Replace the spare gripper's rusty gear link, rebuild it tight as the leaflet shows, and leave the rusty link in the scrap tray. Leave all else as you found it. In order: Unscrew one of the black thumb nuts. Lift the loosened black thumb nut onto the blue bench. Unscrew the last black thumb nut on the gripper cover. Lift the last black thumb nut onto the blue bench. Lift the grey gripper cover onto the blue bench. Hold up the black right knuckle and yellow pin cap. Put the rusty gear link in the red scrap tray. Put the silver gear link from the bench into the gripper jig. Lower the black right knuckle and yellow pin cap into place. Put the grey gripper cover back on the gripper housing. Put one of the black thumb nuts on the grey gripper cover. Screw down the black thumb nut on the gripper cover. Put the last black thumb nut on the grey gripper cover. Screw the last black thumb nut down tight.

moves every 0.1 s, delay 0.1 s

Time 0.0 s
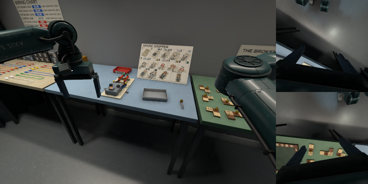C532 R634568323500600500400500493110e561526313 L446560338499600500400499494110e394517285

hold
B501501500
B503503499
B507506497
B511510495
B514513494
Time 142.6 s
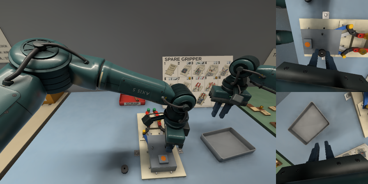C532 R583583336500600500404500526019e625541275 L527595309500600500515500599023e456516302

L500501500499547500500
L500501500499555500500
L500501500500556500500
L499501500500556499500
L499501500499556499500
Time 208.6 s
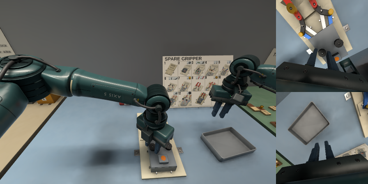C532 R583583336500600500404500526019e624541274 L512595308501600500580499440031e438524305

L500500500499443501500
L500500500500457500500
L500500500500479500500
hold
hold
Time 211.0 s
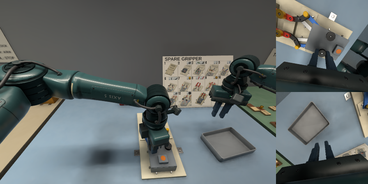C532 R583583336500600500404500526019e625541274 L512595308501600500515500401023e438527305

L500500500501555499500
L500500500501556499500
L501500500500556499500
L501500500500555499500
L500501499500555499500e498501500
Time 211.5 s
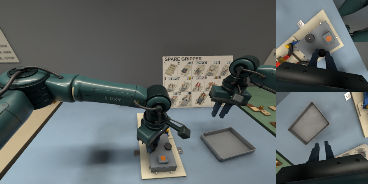C532 R583583336500600500404500526019e625541274 L512595308500600500429500429023e437531306

L500500500500555499500
L500500500500556499500
L500500500500556499500
L500500500501556499500
L500500499501555499500
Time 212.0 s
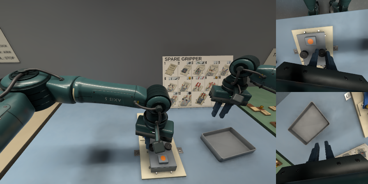C532 R583583336500600500404500526019e625541274 L512595308500600500403500526023e437532306

L500500500500556499500
L500501500500556499500
L500501500500544499500
L500501500500523499500
L499500500500508500500
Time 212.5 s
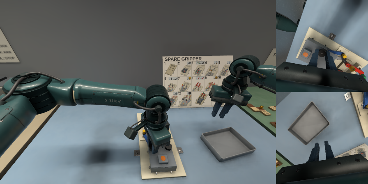C532 R583583336500600500404500526019e624541275 L512595308501600500468501595023e437535306

hold
hold
L499500500500502500511
hold
L500500500500501500500
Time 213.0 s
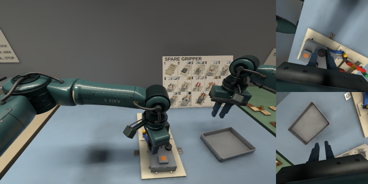C532 R583583336500600500404500526019e624541274 L512595308501600500471500596030e437535306

hold
L500498500
L500495500
L499488500500499500500
L498479500500497500500
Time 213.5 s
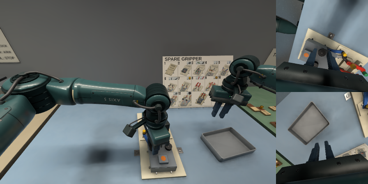C532 R583583336500600500404500526019e625541274 L512594308501600500472501596034e437534306

L492472500500489500500e492481497
L482468499500477501500
L471470499499467501500
L459477500499460500500
L451487500499458500500
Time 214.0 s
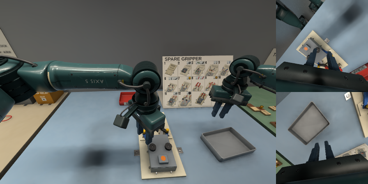C532 R583583336500600500404500526019e624541274 L502578308501600500436500577034e429525304

L448495499499457501500
L451500499499457501500e455493479
L457500499499458501500e461495479
L467500499499464501500e471498483
L478501500499474501500
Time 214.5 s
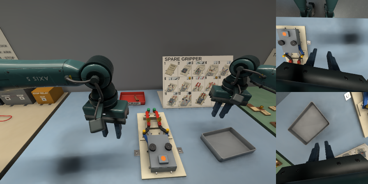C532 R583583336500600500404500526019e625541275 L476576307501600500400501508034e404522294

L488500500500484501500
L496500500500493501500
hold
L500500500
hold
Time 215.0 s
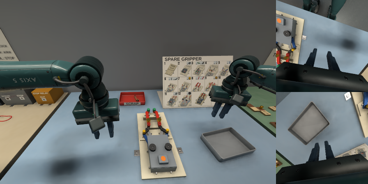C532 R583583336500600500404500526019e624541274 L472576307500600500401500487034e399521290

hold
hold
hold
hold
hold
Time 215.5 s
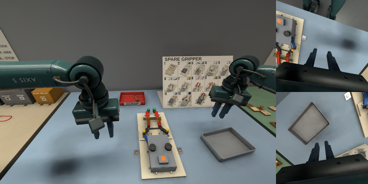C532 R583583336500600500404500526019e625541274 L472576307500600500401500488034e399521290

hold
hold
hold
hold
hold
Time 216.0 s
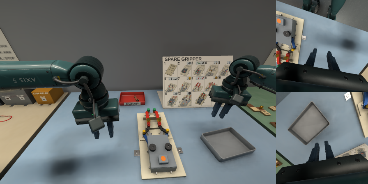C532 R583583336500600500404500526019e625541274 L472576307500600500401500488034e399521290

done
